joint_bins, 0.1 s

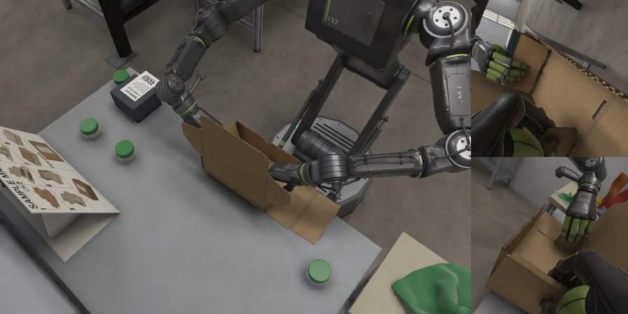R joints 55 31 -51 67 100 -79 -71, 527 -127 841, -3 17 -98, -6 98 17, 14, tips 15 42 122, 22 71 125, 4 72 125, -12 71 122, -27 70 109. L joints 61 42 -75 92 87 -44 -64, 537 103 828, 43 -5 -90, 8 100 -2, 0, tips 18 -45 121, 22 -58 125, 3 -54 123, -12 -50 120, -27 -53 109. Torso joints 393. Base. Camera 959 356 1801, -38 -36 -85, -66 75 -2

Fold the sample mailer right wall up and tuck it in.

128 128 128 128 128 128 128 1 128 128 128 128 128 128 128 128 128 128 128 128 128 128 128 129 127 129 125 131 125 126 0 128 128 128 128 128 128 128 128 128 128 128 128 128 128 128 128 128 128 128
